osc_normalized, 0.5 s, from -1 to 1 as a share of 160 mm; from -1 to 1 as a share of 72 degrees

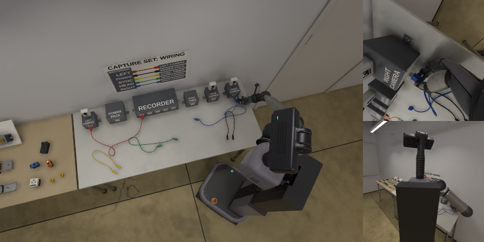R 348 -459 40, 89 45 -9, -7 -5 -100, 8, tips 13 30 104, 20 50 105, 5 50 105, -8 37 47. Base. Camera 251 407 1514, 20 -32 -93, -82 -57 1

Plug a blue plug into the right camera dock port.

[0.024, -0.037, -0.002, 0.000, 0.000, 0.000, 1.00, 0.000, 0.000, 0.000, 0.000, 0.000, 0.000, 0.000, 0.000, 0.000, 0.000, 0.000, 0.000, 0.000, 0.000, 0.000]
